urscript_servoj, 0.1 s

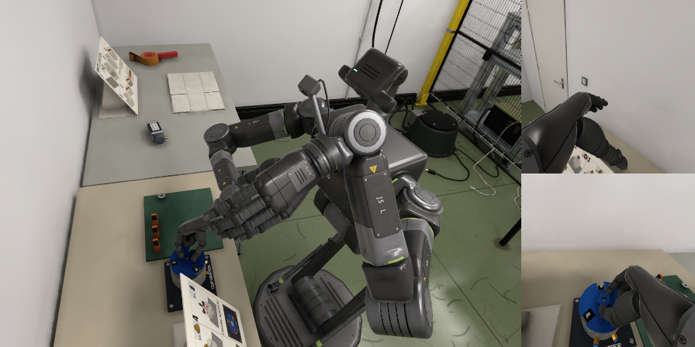R joints 66 29 -80 111 21 -91 126, 518 -56 942, 34 36 -87, 76 -64 3, 10, tips 15 30 124, 15 65 125, 7 45 63, -10 43 56, -22 42 51. L joints 103 37 -40 105 50 -107 97, 498 189 1419, 60 -48 -64, -73 -66 -20, 96, tips 15 12 123, 21 -106 124, 4 -106 125, -13 -107 122, -28 -104 102. Torso joints 324. Base. Camera 653 534 1818, -38 -63 -67, -89 46 7
servoj([1.1494, 0.4986, -1.3896, 1.9289, 0.3701, -1.5893, 2.1976]) # right
rq_move(228) # right
set_thumb([0.015, 0.030, 0.124]) # right
set_index([0.015, 0.065, 0.125]) # right
set_middle([0.007, 0.045, 0.063]) # right
set_ring([-0.010, 0.043, 0.056]) # right
set_little([-0.022, 0.042, 0.051]) # right
servoj([1.7987, 0.6371, -0.6938, 1.8239, 0.8723, -1.8736, 1.6852]) # left
rq_move(0) # left
set_thumb([0.015, 0.012, 0.123]) # left
set_index([0.021, -0.106, 0.124]) # left
set_middle([0.004, -0.106, 0.125]) # left
set_ring([-0.013, -0.107, 0.122]) # left
set_little([-0.028, -0.104, 0.102]) # left
set_torso([0.324])
set_base([0.000, 0.000, 0.0000])

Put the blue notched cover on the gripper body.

servoj([1.1459, 0.4992, -1.3857, 1.9294, 0.3700, -1.5911, 2.2062]) # right
rq_move(255) # right
set_thumb([0.016, 0.040, 0.121]) # right
set_index([0.017, 0.054, 0.122]) # right
set_base([0.000, 0.000, -0.0001])
